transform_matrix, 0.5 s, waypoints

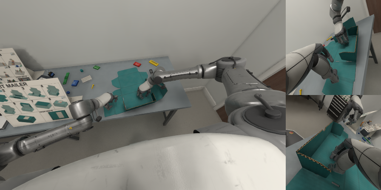R 512 -122 19, 0 -1 -100, -9 100 -1, 16, tips 16 34 134, 25 66 135, 6 67 135, -11 68 131. L 460 109 86, 15 -14 -98, -67 71 -21, 15, tips 16 -28 122, 18 -73 123, 7 -47 80, -11 -44 71. Base. Head -13 58. Camera 117 -15 683, 52 -12 -85, -23 -97 0
right matrix: -0.996 -0.093 0.004 0.512 -0.093 0.996 -0.005 -0.122 -0.003 -0.006 -1.000 0.019; gripper: 0.016; thumb: 0.016 0.034 0.134; index: 0.025 0.066 0.135; middle: 0.006 0.067 0.135; ring: -0.011 0.068 0.131
left matrix: -0.724 -0.673 0.151 0.460 -0.690 0.709 -0.144 0.109 -0.010 -0.208 -0.978 0.086; gripper: 0.015; thumb: 0.016 -0.028 0.122; index: 0.018 -0.073 0.123; middle: 0.007 -0.047 0.080; ring: -0.011 -0.044 0.071
base: 0.000 0.000 0.000
head: -0.234 1.008

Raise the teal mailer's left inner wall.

right matrix: -0.995 -0.096 0.003 0.511 -0.096 0.995 0.001 -0.123 -0.003 0.000 -1.000 0.005; gripper: 0.018; thumb: 0.015 0.034 0.135; index: 0.026 0.068 0.136; middle: 0.006 0.067 0.136
left matrix: -0.934 -0.349 0.074 0.467 -0.356 0.914 -0.195 0.160 0.001 -0.208 -0.978 0.058; gripper: 0.016; thumb: 0.016 -0.029 0.122; index: 0.018 -0.072 0.123
